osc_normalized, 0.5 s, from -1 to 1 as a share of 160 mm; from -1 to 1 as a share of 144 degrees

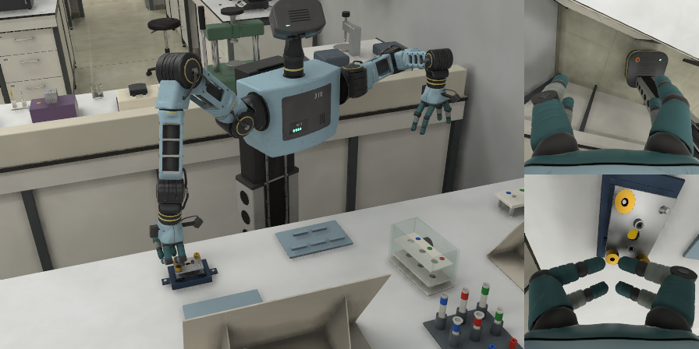R 195 -560 50, -2 -14 -99, 98 -17 0, 13, tips 19 -14 109, 19 15 109, -19 12 108, -19 -12 108. L 279 402 211, 0 0 -100, 0 -100 0, 112, tips 19 66 131, 19 -66 131, -19 -66 131, -19 66 131. Base. Camera 1362 -1052 988, -72 50 -48, 59 81 -4

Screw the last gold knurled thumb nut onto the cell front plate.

[0.098, -0.022, 0.115, 0.000, 0.000, 0.038, 0.75, 0.000, -0.007, 0.000, 0.000, 0.000, 0.000, 0.000, 0.009, 0.005, 0.000, 0.000, 0.000, 0.000, 0.000, 0.000, 0.000, 0.000, 0.000, -1.00, 0.000, 0.000, 0.000, 0.000, 0.000, 0.000, 0.000, 0.000, 0.000, 0.000, 0.000, 0.000, 0.000, 0.000, 0.000]
